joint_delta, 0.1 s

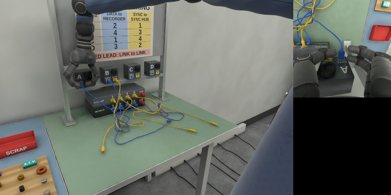R joints 102 2 -111 59 -70 26 59, 944 134 998, 0 16 -99, -3 99 16, 27, tips 0 -25 159, 15 24 160, -15 24 160. Torso joints 706. Base. Camera 63 336 1296, 78 -50 -38, -53 -85 2

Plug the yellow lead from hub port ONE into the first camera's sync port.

R505515512536497488514497t500502498i500498499m500497498 B500500500
